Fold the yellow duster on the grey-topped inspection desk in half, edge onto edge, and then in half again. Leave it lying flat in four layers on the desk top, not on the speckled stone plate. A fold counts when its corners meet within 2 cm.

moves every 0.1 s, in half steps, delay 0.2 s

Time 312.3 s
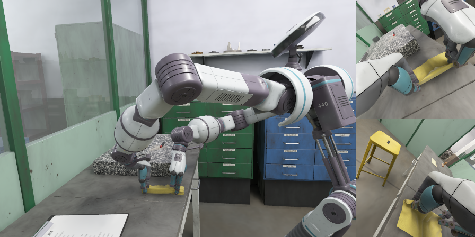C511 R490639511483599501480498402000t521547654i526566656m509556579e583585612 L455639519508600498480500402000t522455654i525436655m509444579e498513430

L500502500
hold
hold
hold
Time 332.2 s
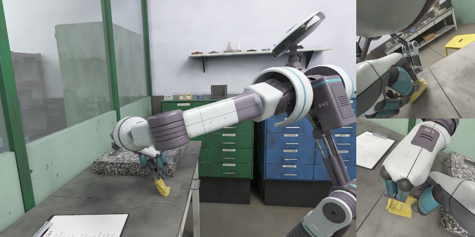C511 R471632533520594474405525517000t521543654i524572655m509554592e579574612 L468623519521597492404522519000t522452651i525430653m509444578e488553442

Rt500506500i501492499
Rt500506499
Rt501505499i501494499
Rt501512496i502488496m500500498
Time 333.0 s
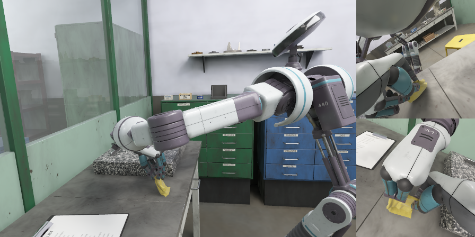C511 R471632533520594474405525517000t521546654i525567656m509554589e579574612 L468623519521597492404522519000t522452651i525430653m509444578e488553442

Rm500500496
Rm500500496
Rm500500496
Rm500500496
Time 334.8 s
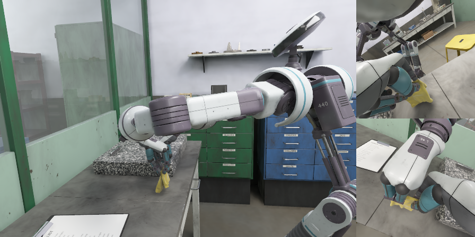C511 R481620531514596474403519518000t521547654i525568656m509556578e583571622 L479615516515599493403516519000t522452651i525430653m509444578e492534434

R566504482499500491500e512500516 L566500482497498490500
R544506486498500487500 L544506486498500487500
R523506491497500482500 L521508492498500484500
R503504498496500481500 L503510498499500481500
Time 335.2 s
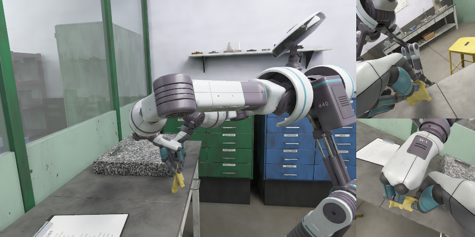C511 R497619527516595474404522518000t521547654i525568656m509556578e587572626 L494614512518598492404520518000t522452651i525430653m509444578e494524432

R488504501496500481500 L491510501496500481500
R478506504498500484500 L478512504496500484500
R467506506498500487500 L467516506496500488500
R458508510 L458518510
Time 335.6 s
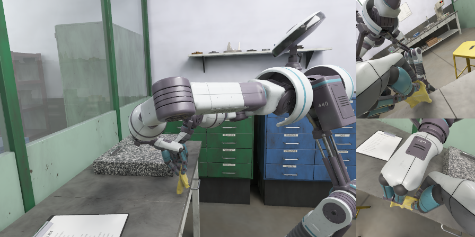C511 R498620527527592472407532517000t521547654i525568656m509556578e585572624 L495616511529595491406530518000t522452651i525430653m509444578e493529433

R454508511 L455518513
R455508513500500503500 L455516513501500502500
R460506509501500504500 L459514512501500504500
R469506508502500506500 L469508508500500507500
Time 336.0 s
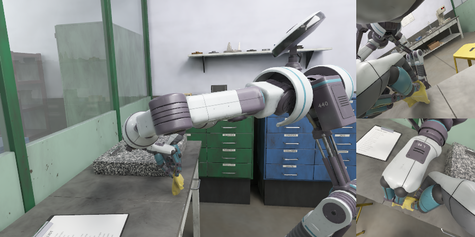C511 R490621528532590471409538517000t521547654i525568656m509556578e582571619 L488619513534593489408536518000t522452651i525430653m509444578e491540436

R477504506502500506500 L479504505
R490502503 L488500501501500504500
hold
hold
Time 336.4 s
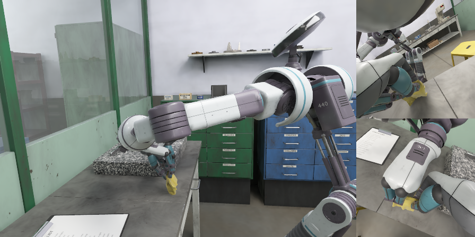C511 R483623530530591471408536517000t521547654i525568656m509556578e580571616 L481621515532594490407533517000t522452651i525430653m509444578e490546438

hold
hold
hold
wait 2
R498494501503500510500 L498492501501500509500
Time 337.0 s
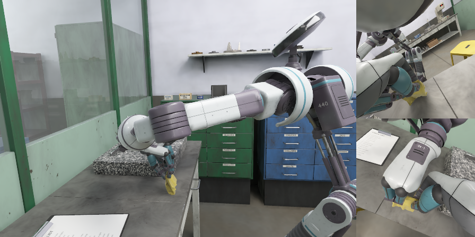C511 R483623530529591472408535517000t521547654i525568656m509556578e580571616 L480621515531595490407532518000t522452651i525430653m509444578e490546438

R496488501505500521500e511492522 L497482502504500519500
R491484501507500530500e515494528 L492470503507500530500
R486484505506500535500e515498528 L488470504508502536500
R484490504507500537500 L482476503508500536500
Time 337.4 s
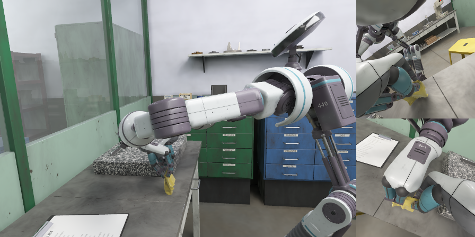C511 R482621530521594474405526518000t521547654i525568656m509556578e581571618 L479619515523597492405524518000t522452651i525430653m509444578e490542437

R484496504506500535500 L482486503507500534500
R490502500506500533500 L490498500508500531500
R502506499507500530500 L502504499507500530500
R515508497504500522500 L515508497505500521500e517456483
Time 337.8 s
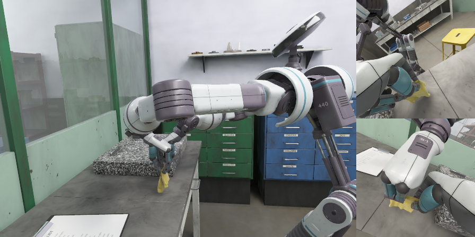C511 R478620531497598478402501518000t521547654i525568656m509556578e584571623 L475615516498600496402498519000t522452651i525430653m509444578e493529433

R528512495502500513500e527544510 L528512495504500512500e515470487
R539518492500500503500e528558502 L540520491501500502500
R549522489498500494500e524550502 L549524489498500494500
R558520488497500485500e516522506 L558522488497500485500
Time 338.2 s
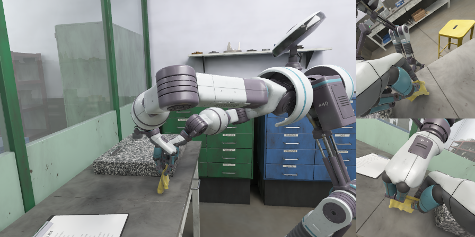C511 R482622530484597481402487518000t521547654i525568656m509556578e590580626 L479618515485599499403485519000t522452651i525430653m509444578e497519429

R563520489496500478500 L562522487496500478500
R565518488496500474500 L564518486496500474500
R562516487495500472500 L561518486495500472500
R553514489495500472500 L553516489495500472500
